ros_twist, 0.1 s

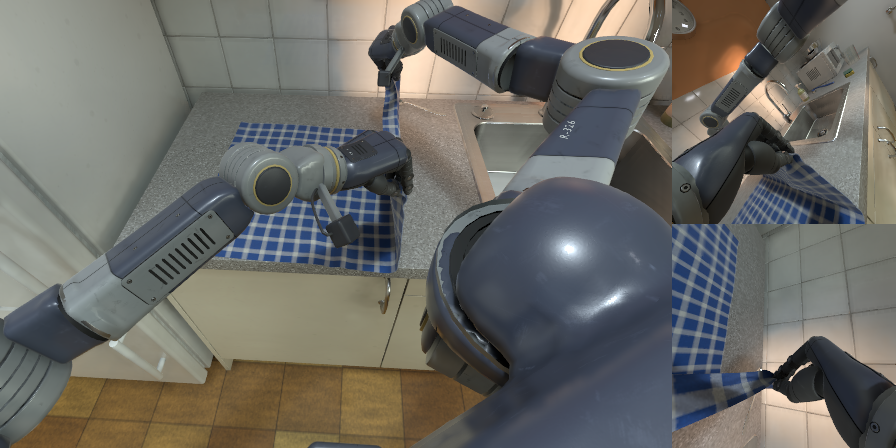R 578 -670 178, 10 -57 -82, 99 10 5, 0, tips 16 38 125, 21 51 126, 7 53 127, -13 47 122, -27 49 109. L 300 -375 205, -8 -53 -85, 14 84 -53, 0, tips 15 -43 125, 22 -52 126, 2 -50 125, -13 -48 123, -28 -49 109. Camera 87 -54 574, 47 -42 -77, -67 -75 0

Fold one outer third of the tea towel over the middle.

right_twist: {linear: {x: 0.093, y: 0.080, z: -0.066}, angular: {x: -0.01, y: -0.02, z: 0.15}}
right_gripper: {position: 0.001}
right_thumb: {thumb_x: 0.000, thumb_y: 0.000, thumb_z: 0.000}
right_index: {index_x: 0.000, index_y: 0.000, index_z: 0.000}
right_middle: {middle_x: 0.000, middle_y: 0.000, middle_z: 0.000}
right_ring: {ring_x: 0.000, ring_y: 0.000, ring_z: 0.000}
right_little: {little_x: 0.000, little_y: 0.000, little_z: 0.000}
left_twist: {linear: {x: 0.107, y: 0.107, z: -0.072}, angular: {x: -0.06, y: 0.02, z: -0.04}}
left_gripper: {position: 0.000}
left_thumb: {thumb_x: 0.000, thumb_y: 0.000, thumb_z: 0.000}
left_index: {index_x: 0.000, index_y: 0.000, index_z: 0.000}
left_middle: {middle_x: 0.000, middle_y: 0.000, middle_z: 0.000}
left_ring: {ring_x: 0.000, ring_y: 0.000, ring_z: 0.000}
left_little: {little_x: 0.000, little_y: 0.000, little_z: 0.000}
